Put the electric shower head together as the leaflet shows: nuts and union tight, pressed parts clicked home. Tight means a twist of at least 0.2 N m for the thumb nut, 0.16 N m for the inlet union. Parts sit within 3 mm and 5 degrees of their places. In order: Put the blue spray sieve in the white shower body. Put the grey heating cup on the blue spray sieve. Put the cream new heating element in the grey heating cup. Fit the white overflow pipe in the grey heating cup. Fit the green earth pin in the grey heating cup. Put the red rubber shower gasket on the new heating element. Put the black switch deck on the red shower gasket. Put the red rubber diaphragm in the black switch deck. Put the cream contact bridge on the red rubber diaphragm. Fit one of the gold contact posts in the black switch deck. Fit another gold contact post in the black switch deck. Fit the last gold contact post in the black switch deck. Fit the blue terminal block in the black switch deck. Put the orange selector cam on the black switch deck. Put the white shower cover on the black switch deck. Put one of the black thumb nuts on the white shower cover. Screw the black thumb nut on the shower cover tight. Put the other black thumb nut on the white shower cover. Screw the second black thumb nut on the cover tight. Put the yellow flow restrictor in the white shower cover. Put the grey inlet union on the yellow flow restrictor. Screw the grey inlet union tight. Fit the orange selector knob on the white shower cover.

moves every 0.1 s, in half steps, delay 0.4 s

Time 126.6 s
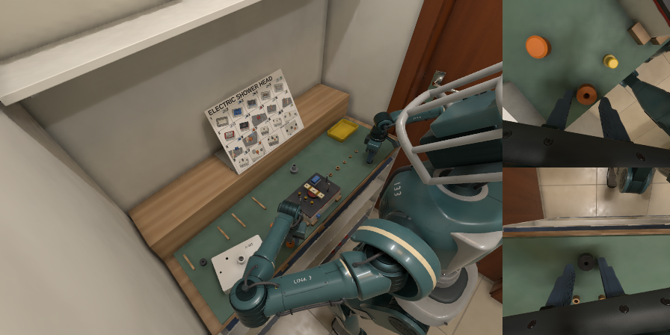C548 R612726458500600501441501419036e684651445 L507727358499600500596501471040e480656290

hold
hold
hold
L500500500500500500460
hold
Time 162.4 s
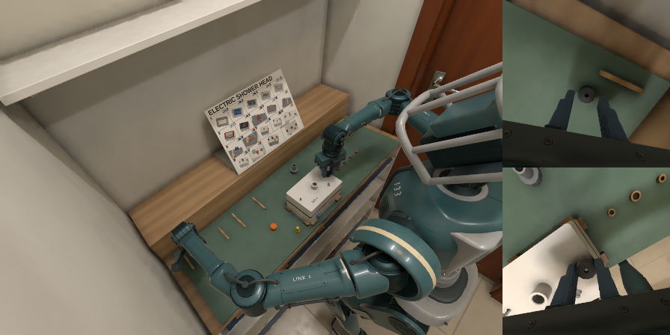C548 R552705420499600501596500527027e619650456 L423726343500600500420500560035e479659295

R500500500500550500500
hold
hold
hold
R500500500500500500514
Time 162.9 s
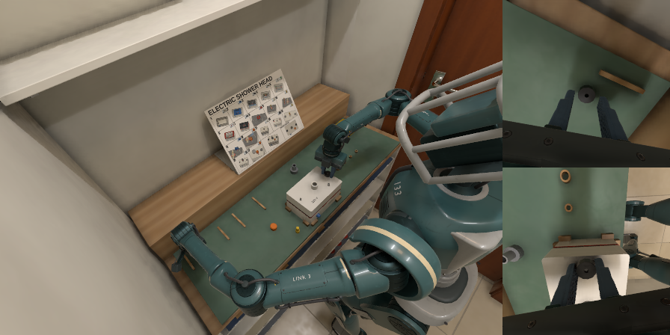C548 R552705420499600501576501435027e619650456 L423726343500600500420500560035e479659295

R500500500500500500507
hold
hold
R500500500500474500500
R500500500500426500500e498490500
R500500500500392500500
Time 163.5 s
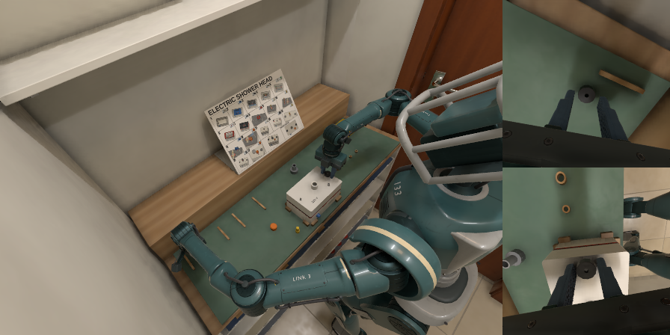C548 R552705420499600501575501434034e619650456 L423726343500600500420500560035e479659295

R498500500500380500500
R500498502500378500500
R500500502500378500500
R500500500500378500500
R498500500502376500500e498492500
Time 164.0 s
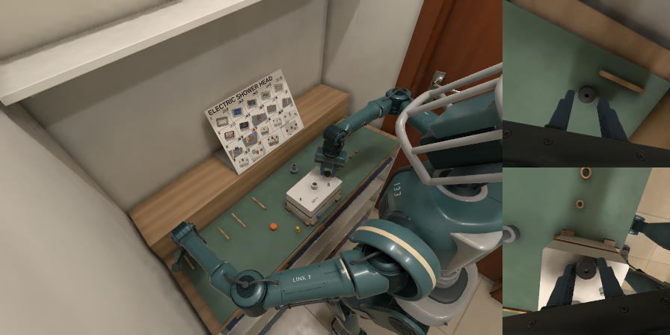C548 R552705420499600501596501472034e619649456 L423726343500600500420500560035e479659295

R498500500502376500500
R500500500500378500500
R500502498500378500500
R500500500500378500500
R500500500500376500500
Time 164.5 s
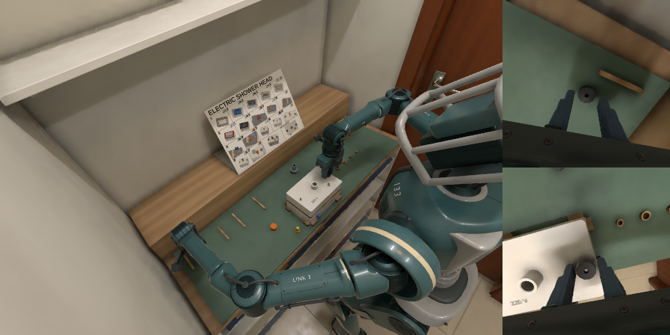C548 R552705420500600501569500572034e619649456 L423726343500600500420500559035e479659295

R500500500500378500500
R500500500500378500500e500496500
R500500498500378500500
R500500498500378500500
R502500500500378500500
